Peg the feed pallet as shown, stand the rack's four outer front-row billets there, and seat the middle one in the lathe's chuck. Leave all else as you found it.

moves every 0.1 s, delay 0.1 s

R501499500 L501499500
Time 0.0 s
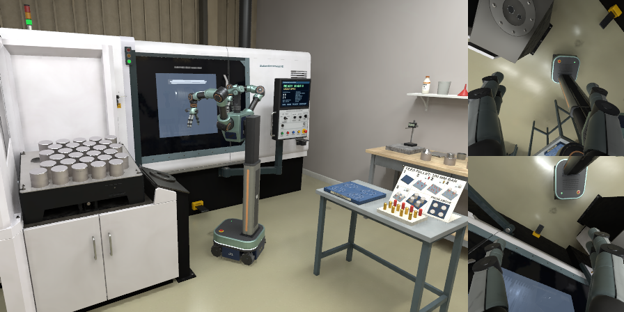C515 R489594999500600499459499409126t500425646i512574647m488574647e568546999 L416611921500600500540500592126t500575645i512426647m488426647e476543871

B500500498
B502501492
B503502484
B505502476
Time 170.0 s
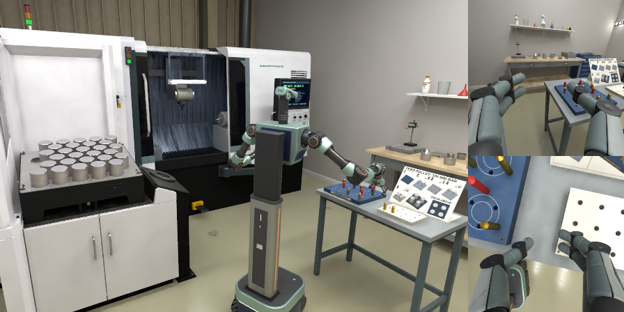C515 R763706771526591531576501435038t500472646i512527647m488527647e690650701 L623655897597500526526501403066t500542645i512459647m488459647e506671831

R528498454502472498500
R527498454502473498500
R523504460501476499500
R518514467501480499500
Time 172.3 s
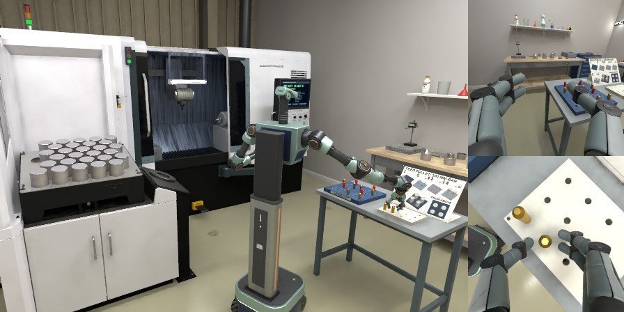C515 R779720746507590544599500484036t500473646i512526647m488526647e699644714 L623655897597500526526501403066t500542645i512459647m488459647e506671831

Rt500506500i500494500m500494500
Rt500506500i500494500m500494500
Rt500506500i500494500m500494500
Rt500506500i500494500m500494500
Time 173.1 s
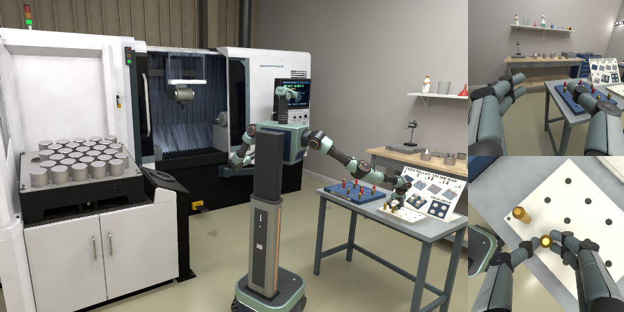C515 R779720746507590544599500484014t500482646i512514647m488513647e699644714 L623655897597500526526501403066t500542645i512459647m488459647e506671831

Rt500508498i500494498m500498499
R498498500
Rm500496498
Rt500507498i500494498
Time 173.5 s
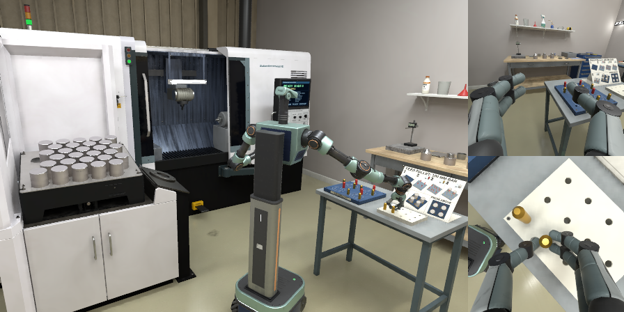C515 R779720746507590544599500484012t500483645i512513647m488512647e699644714 L623655897597500526526501403066t500542645i512459647m488459647e506671831

Rm500495498
R499496500
R499488500i500493498
R499477501
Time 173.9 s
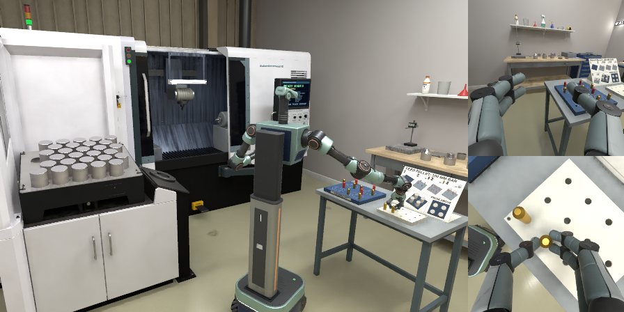C515 R779720746507590544599500484012t500483646i512513647m488512646e699644713 L623655897597500526526501403066t500542645i512459647m488459647e506671831

R499463501t500507497
R497454504t500508497i500492497
R488452517t500509497m500495498
R477460534500499500500i500491497
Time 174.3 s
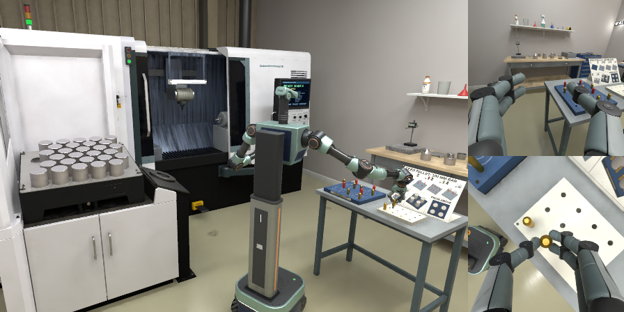C515 R779705747507590543599500484011t500484645i512513647m488511646e698641705 L623655897597500526526501403066t500542645i512459647m488459647e506671831

R466476550499498500500
R462490558499498500500
R461497561499498501500
R461498563
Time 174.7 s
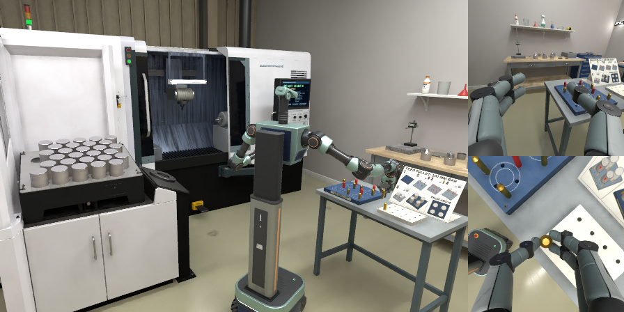C515 R766698768507591542599499486011t500484646i512513647m488511646e696640699 L623655897597500526526501403066t500542645i512459647m488459647e506671831

R461498563500498500500
R461499562500498500500
R461497563499498500500
R462496563499498500500
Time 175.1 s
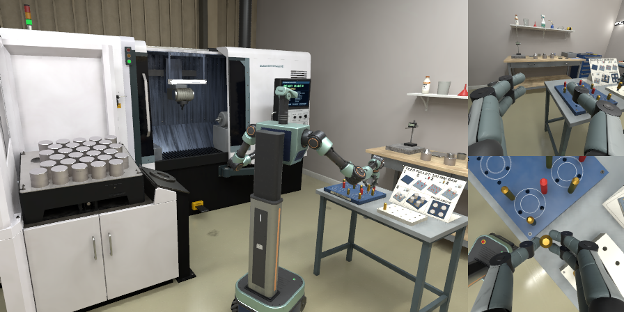C515 R751698793505591541599500488011t500484646i512513647m488511646e692653712 L623655897597500526526501403066t500542645i512459647m488459647e506671831

R461496564499498500500
R461497561499498500500
R460498561499498500500
R460500560499498500500
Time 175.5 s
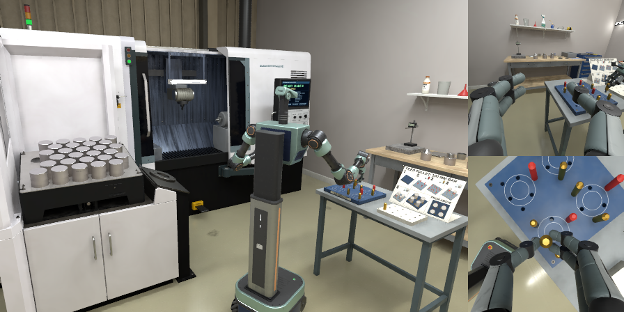C515 R735697819504592539600500491011t500484646i512513647m488511646e683665736 L623656897597500526526501403066t500542645i512459647m488459647e506671831

R464505555
R470513546499499500500i500490496m500496499
R482526527
R492534511
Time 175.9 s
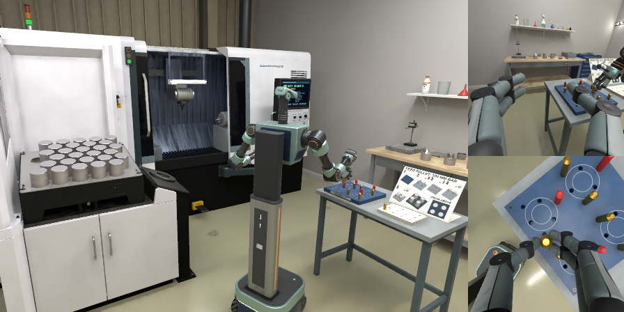C515 R722701840503592538600500493011t500484646i512513647m488511646e671668759 L623656897597500526526501403066t500542645i512459647m488459647e506671831

R499530499
R500518497
R500508498
hold
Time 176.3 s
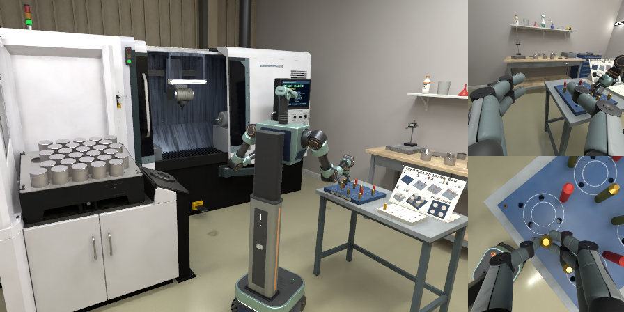C515 R721712841503592538600500493011t500484646i512512647m488511646e668669761 L623655897597500526526501403066t500542645i512459647m488459647e506671831

hold
hold
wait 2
R500499498
R500500498
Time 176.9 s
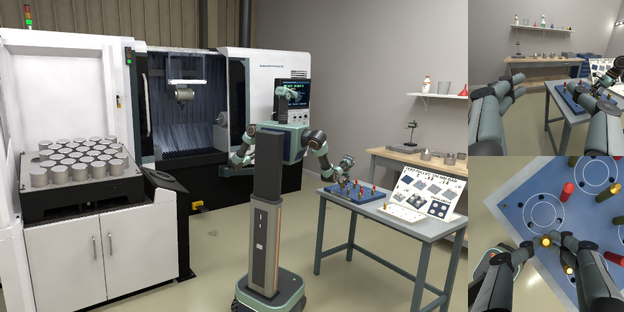C515 R721712842503592538600500493011t500484646i512512647m488511646e668669760 L623655897597500526526501403066t500542645i512459647m488459647e506671831

R500500498
hold
hold
hold
R500498499499500499500
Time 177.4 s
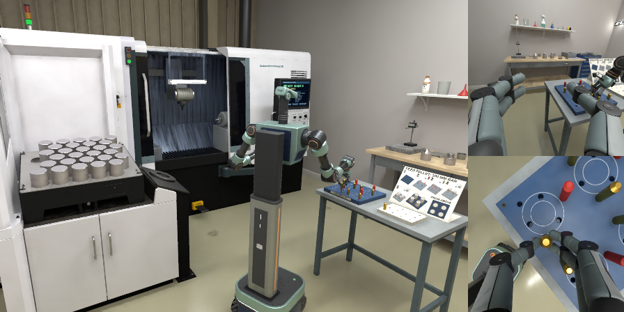C515 R722713841503592538600500493011t500484646i512512647m488511646e668670760 L623655897597500526526501403066t500542645i512459647m488459647e506671831

R499499498497500498500
R499500498497500497500
R499501498497500497500
R500502498
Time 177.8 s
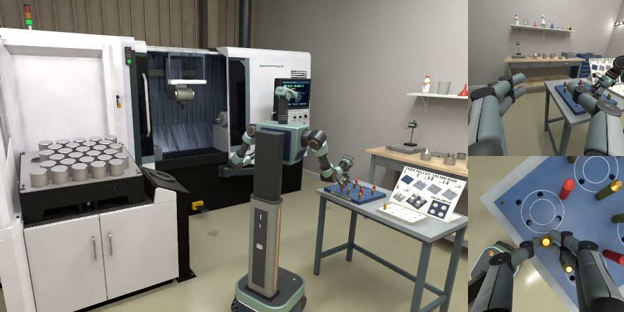C515 R721713841505593535600497493011t500484646i512512647m488511646e667670761 L623655897597500526526501403066t500542645i512459647m488459647e506671831

R499504499i500489495m500497499
R500505499
R499504499
R500503499
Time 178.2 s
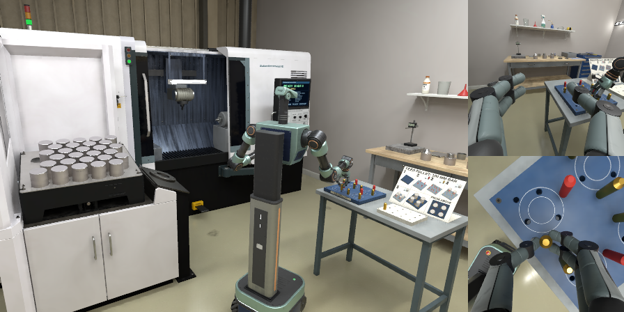C515 R721715841507594534600495493011t500484646i512512647m488511646e666670762 L623655897597500526526501403066t500542645i512459647m488459647e506671831

R499504499
R499504499
R500505498
R500504499
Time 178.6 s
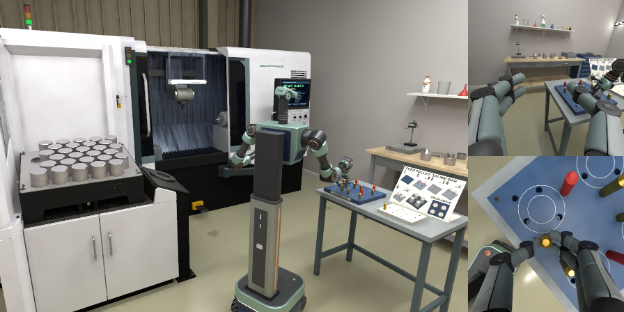C515 R721717841507594534600496493011t500484646i512512647m488511646e666670761 L623655897597500526526501403066t500542645i512459647m488459647e506671831

R500504498
R499503499
hold
hold
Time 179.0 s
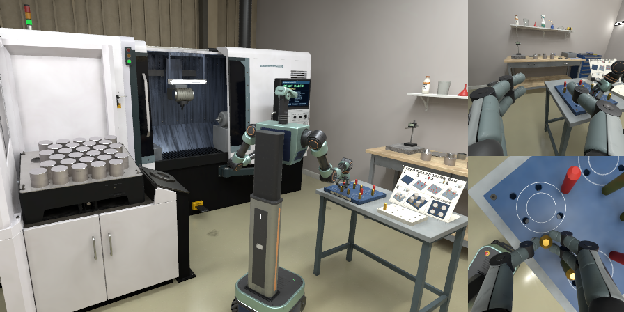C515 R721719841507594534600496493011t500484646i512512647m488511646e666670761 L623655897597500526526501403066t500542645i512459647m488459647e506671831

Rt500508497i500490496
Rt500504499i500495498m500499500
Rt500499500i500501500m500501500
Rt500498500i500502500m500502500
Rt500497500i500503500m500503500
Rt500496500i500503500m500504500
Rt500492500i500510500m500511500
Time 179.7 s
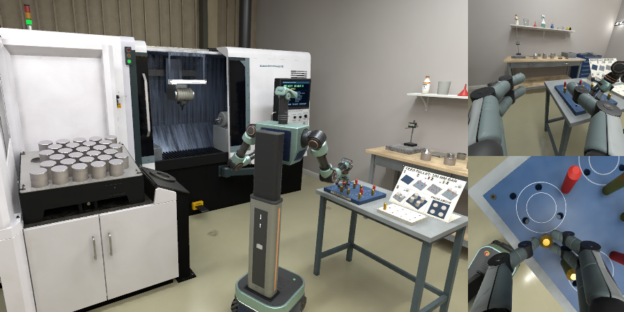C515 R721719841507594534600495493016t500481646i512515647m488513647e665670761 L623656897597500526526501403066t500542645i512459647m488459647e506671831

Rt500491500i500512500m500513500
hold
hold
hold
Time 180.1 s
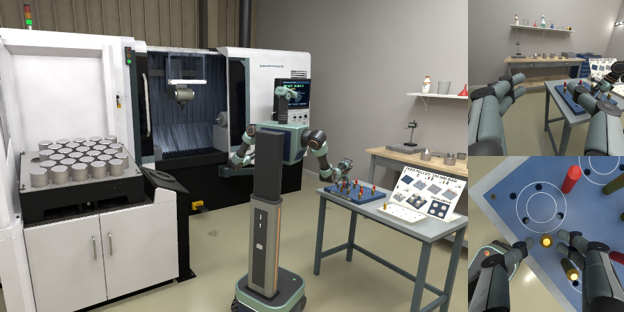C515 R721719841507594534600495493037t500472646i512526647m488525647e665670761 L623655897597500526526501403066t500542645i512459647m488459647e506671831

hold
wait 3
R500491499
R500479499
R503469493
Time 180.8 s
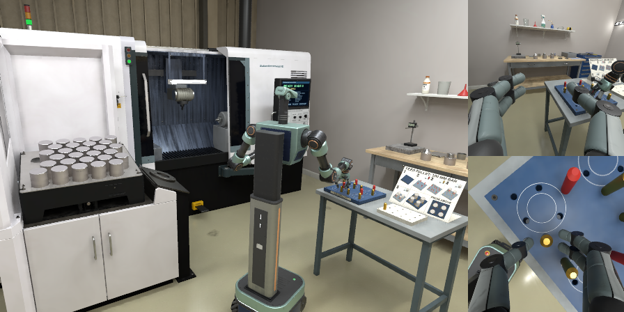C515 R721717841507594534600495493039t500471646i512528647m488527647e665670761 L623655897597500526526501403066t500542645i512459647m488459647e506671831

R508465483501498500500
R518474467501497500500
R528487452502495501500
R534497443502495502500
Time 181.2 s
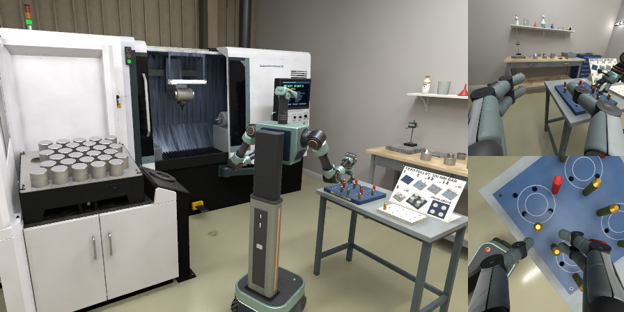C515 R726706832506593535600495496039t500471646i512528647m488527647e670670756 L623656897597500526526501403066t500542645i512459647m488459647e506671831

R537500440502494502500
R537499439502494501500
R536499440503495501500
R536498441503495501500
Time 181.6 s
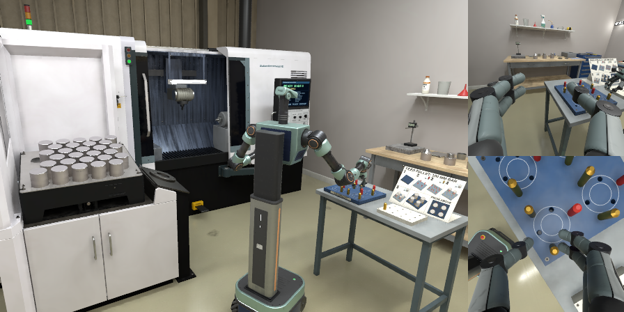C515 R741706808501592538600497504039t500471646i512528647m488527647e683665734 L623655897597500526526501403066t500542645i512459647m488459647e506671831

R538497440502495501500
R538498440502494501500
R537500439502494501500
R535501440502495501500
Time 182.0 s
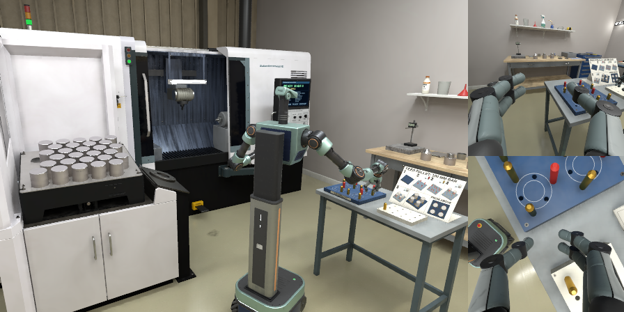C515 R757705784496591541599499512039t500471646i512528647m488527647e692654716 L623655897597500526526501403066t500542645i512459647m488459647e506671831

R533501444502495501500
R530506452502496501500
R521515467501497500500
R511524481500498500500
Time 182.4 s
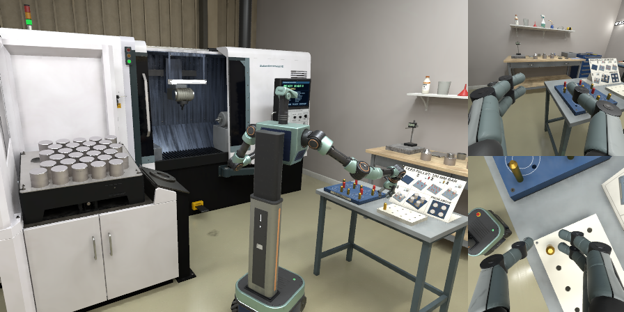C515 R770707763492590544598500518039t500471646i512528647m488527647e698645713 L623655897597500526526501403066t500542645i512459647m488459647e506671831

R503528493
R499526498
R498521500
R498512499
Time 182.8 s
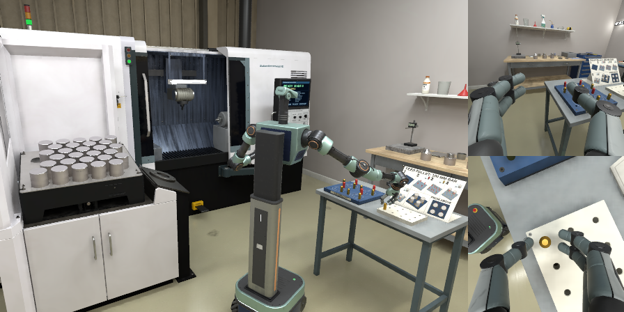C515 R772718760491589544598500519039t500471646i512528647m488527647e700645721 L623655897597500526526501403066t500542645i512459647m488459647e506671831

hold
hold
hold
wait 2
R498498501
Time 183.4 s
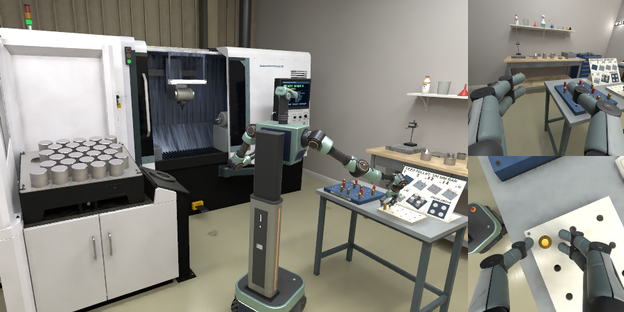C515 R772721760492590543598500519039t500471646i512528647m488527647e700645723 L623655897597500526526501403066t500542645i512459647m488459647e506671831

hold
hold
hold
Rt500506500i500494500m500495500
hold
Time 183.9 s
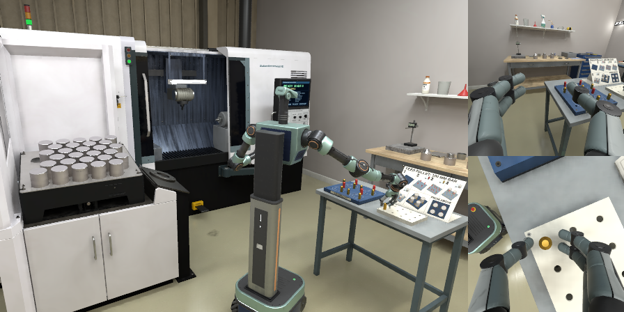C515 R772720760492590543598500519039t500471646i512528647m488527647e700645723 L623655897597500526526501403066t500542645i512459647m488459647e506671831

Rt500506500i500494500m500495500
Rt500506500i500494500m500495500
Rt500506500i500494500m500495500
Rt500506500i500494500m500495500
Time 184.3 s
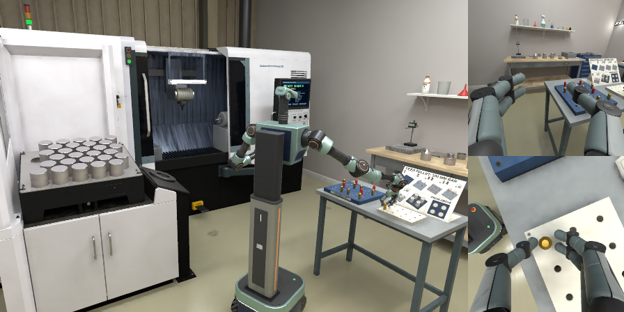C515 R772720760492590543598500519024t500479646i512520647m488521647e700645723 L623655897597500526526501403066t500542645i512459647m488459647e506671831

Rt500506500i500494500m500495500
Rt500500499i500494500m500495500
Rt500499500i500494500m500495500
Ri500493500m500499500
